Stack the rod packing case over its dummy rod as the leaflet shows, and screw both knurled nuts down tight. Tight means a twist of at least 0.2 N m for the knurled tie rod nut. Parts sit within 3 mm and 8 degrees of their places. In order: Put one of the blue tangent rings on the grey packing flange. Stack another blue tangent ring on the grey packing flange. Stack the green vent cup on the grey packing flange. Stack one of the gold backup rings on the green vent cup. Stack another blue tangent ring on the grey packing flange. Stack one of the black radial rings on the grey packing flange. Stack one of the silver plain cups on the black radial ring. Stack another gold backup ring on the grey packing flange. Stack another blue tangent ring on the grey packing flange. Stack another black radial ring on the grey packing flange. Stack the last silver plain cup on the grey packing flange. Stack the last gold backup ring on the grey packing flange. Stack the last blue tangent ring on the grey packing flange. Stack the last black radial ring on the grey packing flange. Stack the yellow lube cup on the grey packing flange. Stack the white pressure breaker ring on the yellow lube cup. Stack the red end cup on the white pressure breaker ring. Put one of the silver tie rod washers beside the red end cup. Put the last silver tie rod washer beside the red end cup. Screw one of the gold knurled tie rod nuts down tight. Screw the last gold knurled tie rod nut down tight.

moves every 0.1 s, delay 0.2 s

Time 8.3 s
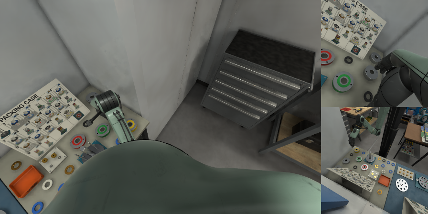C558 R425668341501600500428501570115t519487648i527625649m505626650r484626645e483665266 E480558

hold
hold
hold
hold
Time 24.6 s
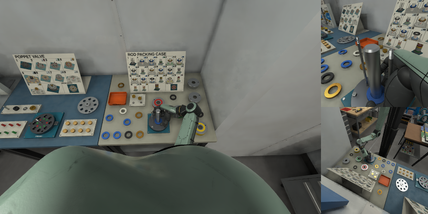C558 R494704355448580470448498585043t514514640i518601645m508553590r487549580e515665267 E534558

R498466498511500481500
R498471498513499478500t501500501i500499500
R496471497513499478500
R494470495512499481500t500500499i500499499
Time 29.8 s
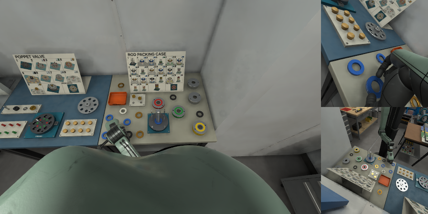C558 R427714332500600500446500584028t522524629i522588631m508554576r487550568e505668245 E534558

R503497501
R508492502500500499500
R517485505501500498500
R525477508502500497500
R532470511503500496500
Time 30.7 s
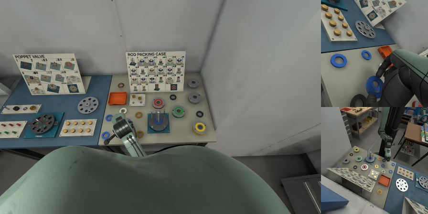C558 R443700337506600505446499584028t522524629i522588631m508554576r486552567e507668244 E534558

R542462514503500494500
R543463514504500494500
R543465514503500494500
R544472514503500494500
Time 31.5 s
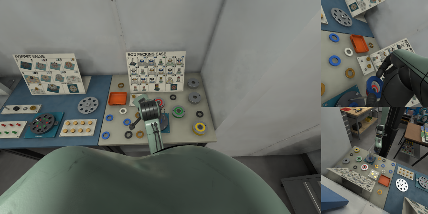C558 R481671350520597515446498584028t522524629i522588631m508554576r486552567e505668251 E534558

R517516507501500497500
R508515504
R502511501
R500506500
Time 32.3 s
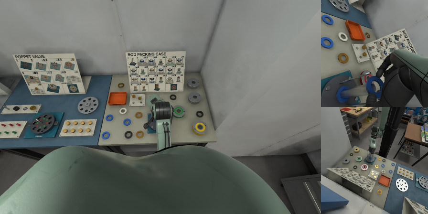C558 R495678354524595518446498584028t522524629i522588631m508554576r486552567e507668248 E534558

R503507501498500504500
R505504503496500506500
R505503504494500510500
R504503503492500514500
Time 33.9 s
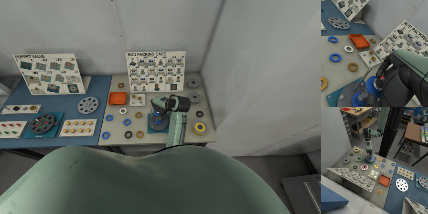C558 R495686355488599495447497585028t521524629i522588631m508554576r486552567e509667257 E534558

R502519502488500519500
R502525501488500519500
R502527501489500518500
R501529500491501514500
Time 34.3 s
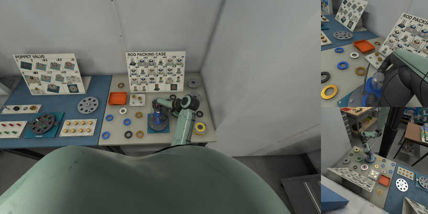C558 R495693355462590479447498585028t521524629i522588631m508554576r486552567e512666263 E534558

R500532499494501510500
R500531499497500506500
R500527500
R500520500
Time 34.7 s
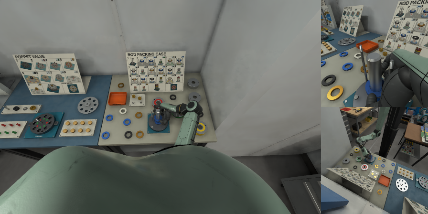C558 R494707354444577468448497585028t521524629i522588631m508554576r486552567e516664268 E534558

R500511499500501499500
R500505499
hold
R500500500
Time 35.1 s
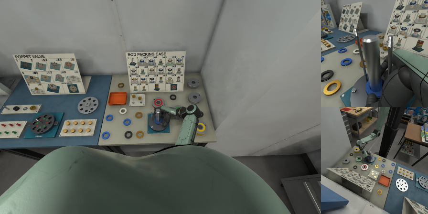C558 R494712354444576468448498585028t521524629i522588631m508554576r486552567e516664268 E534558

hold
Rt500511497i502489496
Rt500504499i501496499
Rt500499500i500501500
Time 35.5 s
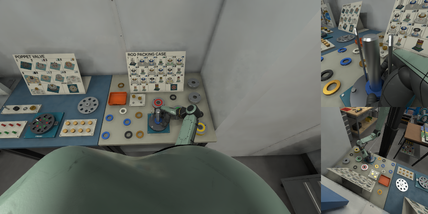C558 R495713354444577468448498585028t521524629i522588631m508554576r486552567e516664268 E534558

hold
Rt500498500i499501500
Rt500498501i500502501m500499502r500499502
Rt498495506i498505506m500499507r500498506
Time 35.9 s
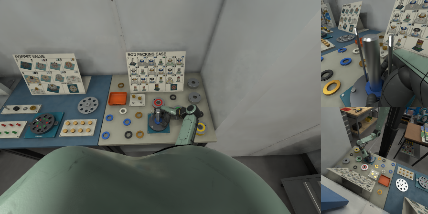C558 R495713354444577468448498586030t521523629i522589631m508554576r486552567e516664268 E534558

Rt498493512i498508512m500500507
Ri499504510m500500507r500499506
Rt499497507i499504507m500500507r501499506
Rt503497503i500501502r501499505
Rt501497502r500499504
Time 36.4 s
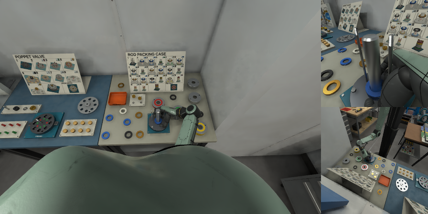C558 R495713354444577468448498586040t519516640i520597642m508553584r486550573e516664268 E534558

R500501500t498499500m500500501r500499502
Rt496500499
R500499500
R500494501t496500499
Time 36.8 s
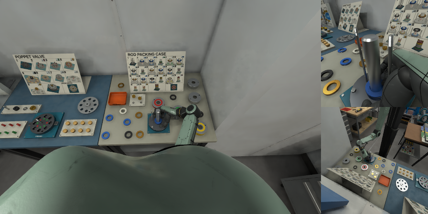C558 R495713354444577468448498585042t522514643i520598644m508553589r486548579e516664268 E534558

R499488501
R499478500502499497500t501500500
R500470500504499494500t502500501
R499465499506500490500
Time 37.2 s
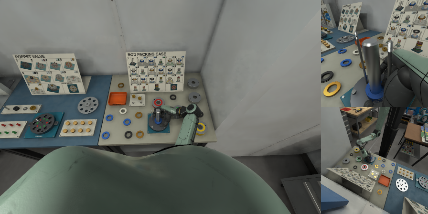C558 R494710354444577468448498586042t517514642i520598644m508553589r487548580e516664268 E534558

R498464498509500486500
R497466499512500482500
R496471498513500478500
R497473498513499479500m500500501
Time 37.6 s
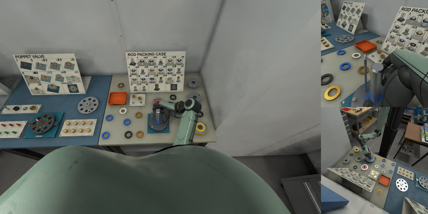C558 R495694355461589479448497585042t519514643i520598644m508553589r487548580e512666262 E534558

R497474498511499482500t500499501i499501502
R503480502508500486500t500497505i500501506
R512488508505501491500t499493505i500507505
R523501516502502495500t500492504i500510504
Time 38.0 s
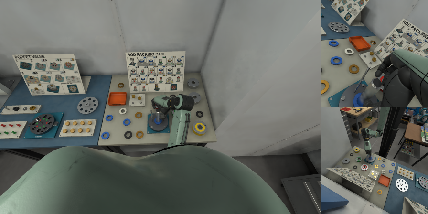C558 R495684355486599494447497585042t519514643i520598644m508553590r487548580e510667259 E534558

R532515521501503498500t501489502i500512501
R536526522500504498500t504488500i500511500
R537533521500504498500t501487500i500510500
R536536521501504498500t499489500i500508500
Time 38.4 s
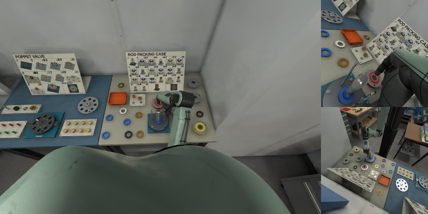C558 R505684361495600499450498586057t519505649i519609650m508553590r487548580e511666262 E534558

R535537521501504498500i500506499
R533534520501504497500
R529530517501503497500
R521521512501502498500
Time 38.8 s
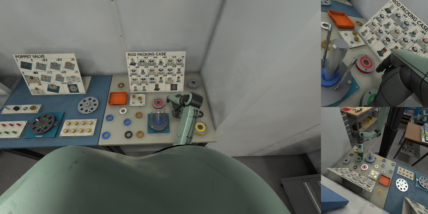C558 R523701372498600499455500589078t520490648i519622649m508553590r487548580e516664269 E534558

R512514507501502499500
R506507503
R502503501
hold
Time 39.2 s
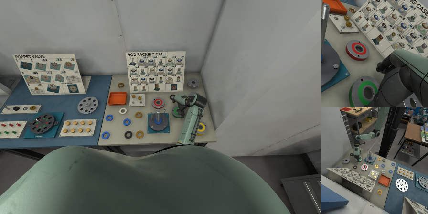C558 R531709377500600500458500591079t519490648i519623649m508553590r487548580e518663272 E534558

R500500500
hold
R500503499
R501507499
R501512499
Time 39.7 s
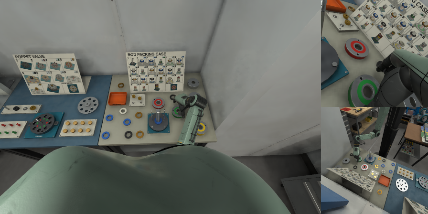C558 R531710377500600500458500591079t519490648i519623649m508553590r487548580e518663271 E534558

R501516499
R501515499
R500511500
R500506500
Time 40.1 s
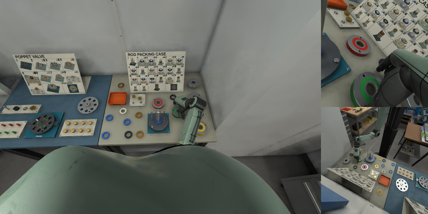C558 R532716376500600500458500591079t519490648i519623649m508553590r487548580e518664271 E534558

hold
hold
Rt500502500i500499500
Rt500506500i500496501
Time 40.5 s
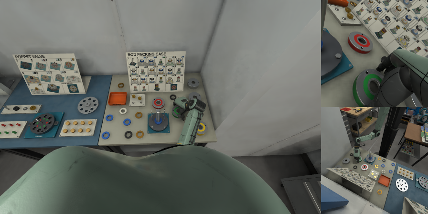C558 R532718376500600500458500591079t519490648i519623649m508553590r487548580e518664270 E534558

R500501500t500509500i500493501
Rt500510500i500491500
Rt500510500i500490500
Rt500510500i500490500
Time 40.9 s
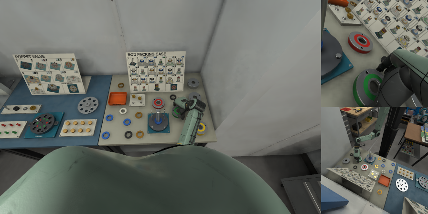C558 R532718376500600500458500591068t520498649i519616650m508553590r487548580e518664270 E534558

Rt500505501i501497501m500500499
Rt500517501i501485502m500500497r500500498
Rt501530500i502472501m500499496r500500496
Rt501535498i502466499m500500496
Rm500500496r500500496
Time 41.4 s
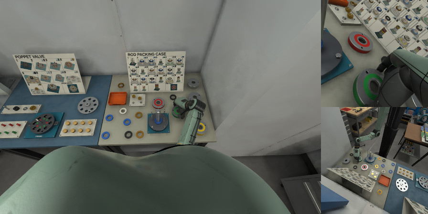C558 R532718376500600500458500591061t520502649i520611650m508553588r487548578e518664270 E534558

Rm500500496r500500497
Rm500500496r500500497
Rm500500496r500501497
hold
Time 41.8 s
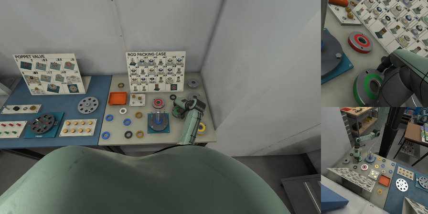C558 R532718376500600500458500591060t520503649i519611650m508552582r487548573e518664270 E534558

Rm500500496r500501497
hold
R500497500m500501497r500501497
R500494500
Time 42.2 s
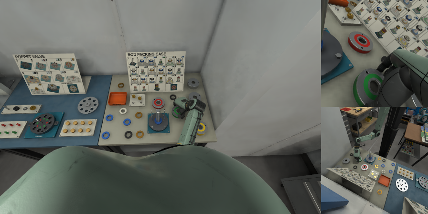C558 R532718376500600500458500591060t520503649i519611650m508553577r487550570e518664270 E534558

R501489500
R500485500t502534498r500502499
R500481501
R499481500
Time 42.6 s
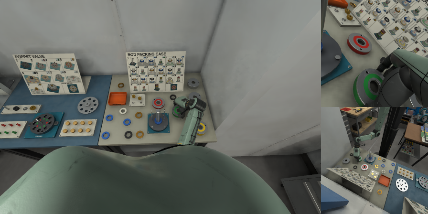C558 R532715376500600500458500591060t519503649i519611650m508554576r487550568e518664270 E534558

R500487500
hold
hold
hold
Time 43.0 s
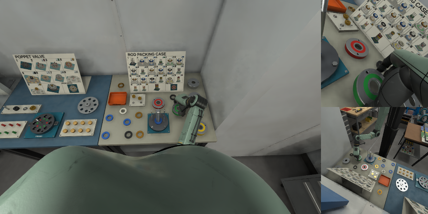C558 R532709376500600500458500591060t520503649i519611650m508554576r487552567e518663271 E534558

R498494499
R496488498
R494481497500499500500
R492473495500498500500
R490464493499498500500
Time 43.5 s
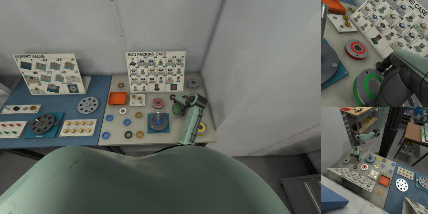C558 R530706376500600500458500591060t520503649i519611650m508554576r487552567e517664271 E534558

R488458492499497500500
R485454492500497500500
R482452491500497501500
R481455489499497501500
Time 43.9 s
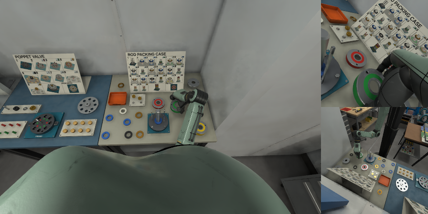C558 R526690373501600500455500589060t520503649i519611650m508554576r487552567e517663272 E534558

R479460486499497500500
R474468484499497500500
R469474483499497501500
R465484481499497501500
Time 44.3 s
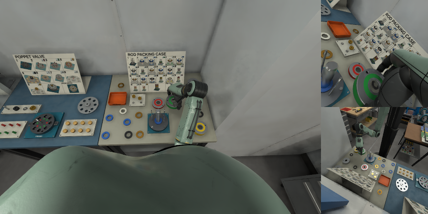C558 R518673368501600501452500587060t520503649i519611650m508554576r487552567e516663274 E534558

R464493480499497501500
R468502481
R475507484500498500500
R483509488
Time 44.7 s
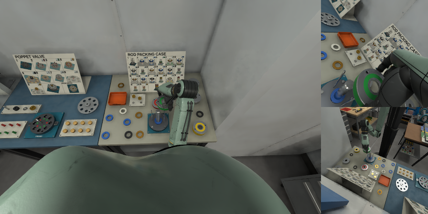C558 R502666359500600500448500585060t520503649i519611650m508554576r487552567e511664269 E534558

R490508493
R496505497
R499503499
R500501500
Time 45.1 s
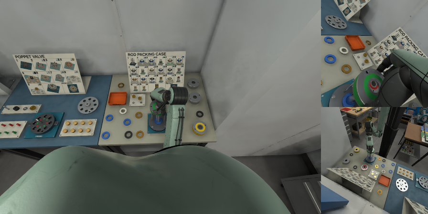C558 R496670355501600500447500585060t520503649i519611650m508554576r487552567e509666264 E534558

hold
hold
R500501500499499501500
R501504500
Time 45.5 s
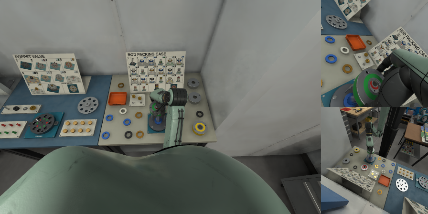C558 R495671355500600500447500585060t520503649i519611650m508554576r487552567e509666263 E534558

R501506499
R501507499
hold
hold
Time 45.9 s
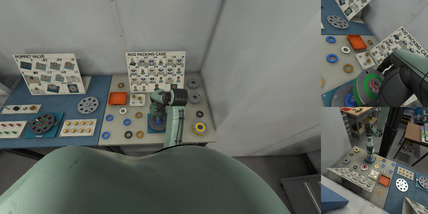C558 R495673354499600499446500584060t520503649i519611650m508554576r487552567e509666262 E534558

hold
R500504500
R500510500499500502500
R501516500497500506500
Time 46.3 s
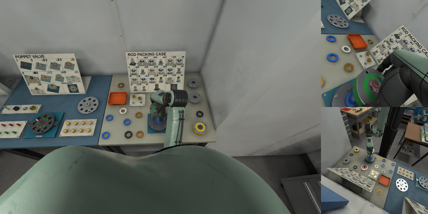C558 R496674355499600499446500584060t520503649i519611650m508554576r487552567e509666262 E534558

R502520501495500510500
R502519502492500513500
R503515503490500516500
R504515503489500517500
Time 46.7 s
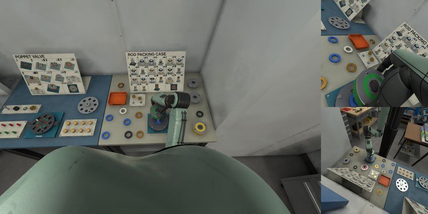C558 R496682355489599493446500584060t519503649i519611650m508554576r487552567e510666262 E534558

R504518503489500517500
R504521503489500518500
R504524503490500517500
R503526502491501514500
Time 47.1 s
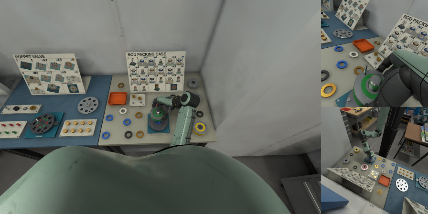C558 R496690355464590477446500584060t520503649i519611650m508554576r487552567e515665267 E534558

R502528502493501511500
R501530501496500507500
R501530501
R501523501500500501500
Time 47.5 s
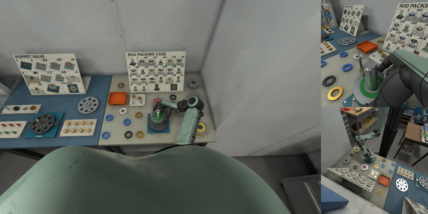C558 R496700355448578467446500584060t520503649i519611650m508554576r487552567e517664270 E534558

R501515500
R501507500
hold
hold
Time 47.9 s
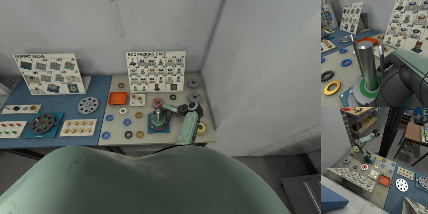C558 R497710355445576465446499584060t520503649i519611650m508554576r487552567e518663271 E534558

hold
Rt500517500i501483501
Rt501500500i500499500
Rt500499500i500501500
hold
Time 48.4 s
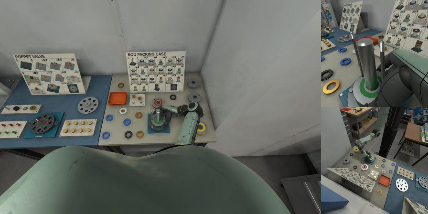C558 R497711355446577466446499584061t520502649i519611650m508554576r487552567e518663271 E534558

Rt500500501i500501500
hold
Rt500496500i500505500m500500501r500500501
Rt500491499i501508499m500499506r500498505
Rt500488498i501509499m500500507r500499506
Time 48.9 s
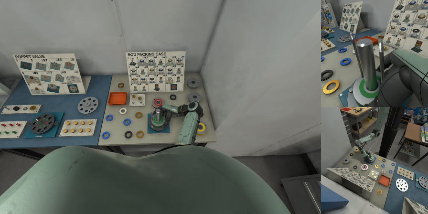C558 R497711356445576466446499584065t520500650i519614650m508554576r487552567e518663271 E534558

Rt500492499m500500507r500499506
Rm500500507r500499506
Rm500499506r500498505
Rr500498505
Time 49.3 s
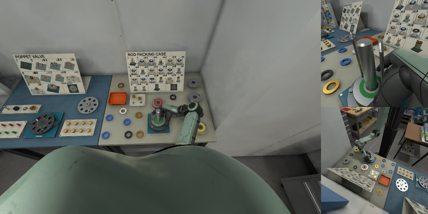C558 R497711355445576465446499584081t520488648i520624649m508553584r487551574e518663271 E534558

Rm500500502
hold
hold
hold
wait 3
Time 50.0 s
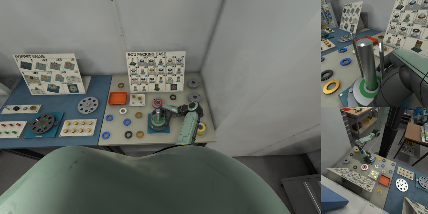C558 R497711355445576465446500584081t520488648i520624649m508552589r487548580e518663271 E534558

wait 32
R500497500
R500492500
R500484500501500498500
R499473499502500496500
R497466499505500492500
R496463499508500488500
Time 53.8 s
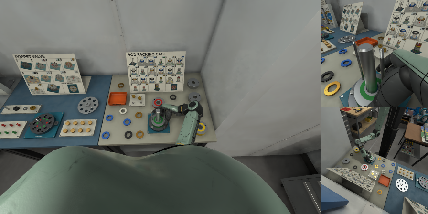C558 R497707355446577466446500584081t520488648i520624649m508552589r487548580e517664271 E534558

R495464498510500484500
R496468497512499480500
R496471496513499478500
R494472497513500479500
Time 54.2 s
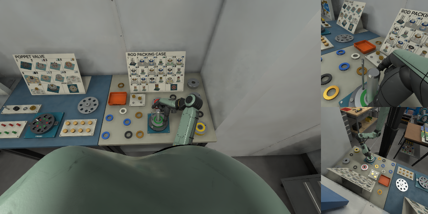C558 R496690355465591478446500584081t520488648i520624649m508552589r487548580e513665265 E534558

R490473500511500482500t500506501i500495501
R482474505508501487500t500509501i500491501
R473478510505502492500t500511501i500489501
R463488515502503496500t500511500i500490500
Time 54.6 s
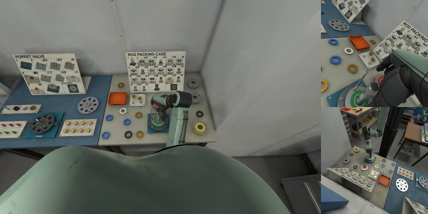C558 R495680355492600495446500584079t520490648i520622649m508552589r487548580e510666262 E534558

R458500518500503499500t499510500i500490500
R460515518500504500500t499510500i500490499
R465529516501504500500t500508497i500489493
R471542512501504501500t500510490i500489487
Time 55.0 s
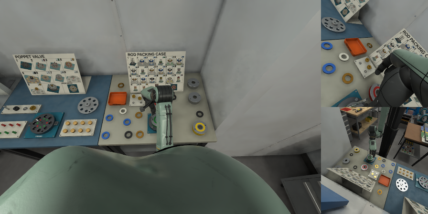C558 R478675362500600499451501587055t520505649i520606650m508552589r487548580e504665268 E534558

R477551509501504501500t501509486i500495491
R480555507501504501500t500503495i501498493
R483555505501504500500t500501496
R487549504501504500500t500503494i501497494
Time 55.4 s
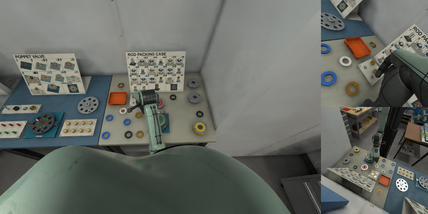C558 R467691367500600499456501590037t520517640i520594639m508552589r487548580e502665265 E534558

R491539503501503501500t499502496i500500499
R495527502501502501500t500500499
R498516501501502501500i499501502
R499507501i500500501
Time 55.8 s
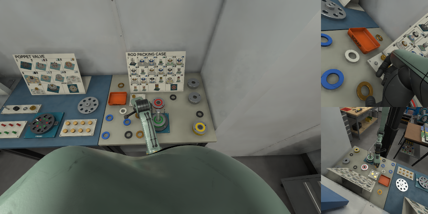C558 R460711369501600499461501592033t520520634i521592634m508552589r487548580e501666262 E534558

R500503500
hold
hold
R500506500
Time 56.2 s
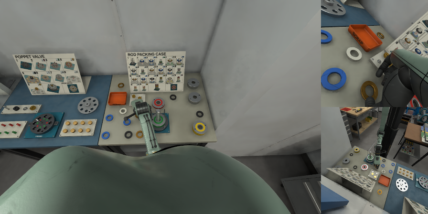C558 R459716370500600500462500593035t520519635i521593636m508552589r487548580e501666262 E534558

R500512500
R500514499
R500513499
R501511500
